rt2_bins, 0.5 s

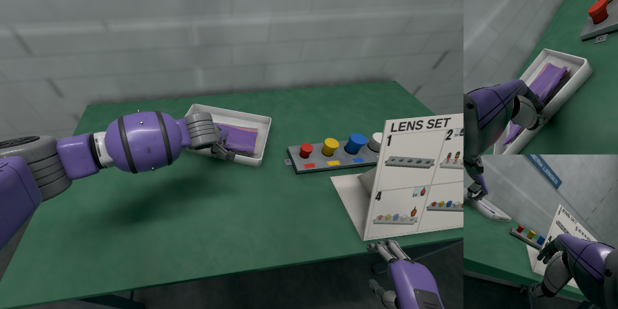R 298 -253 59, 50 0 -87, 87 0 50, 52, tips 15 14 124, 24 80 126, 6 81 125, -10 40 66. L 556 157 30, 4 20 -98, -98 19 0, 0, tips 16 -40 124, 23 -54 126, 6 -52 125, -10 -43 56. Base. Head 12 50. Camera 140 16 541, 63 13 -77, 21 -98 0

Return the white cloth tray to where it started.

0 128 128 128 128 128 128 117 128 128 128 128 128 128 128 128 128 128 128 128 102 176 128 128 128 147 255 128 128 128 128 128 128 128 128 128 128 128 128 139 119 109 128 128
